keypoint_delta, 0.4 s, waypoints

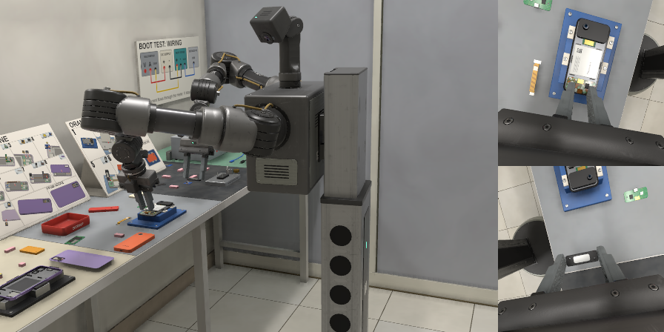R -200 501 1881, -14 94 -30, -91 0 42, 51. L -326 536 1677, 14 94 31, 91 0 -41, 20. Base. Camera 1396, -1 24 97, 100 3 0

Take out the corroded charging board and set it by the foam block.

R500501502485499503514499490 L500511500500499500500499500 B500500500
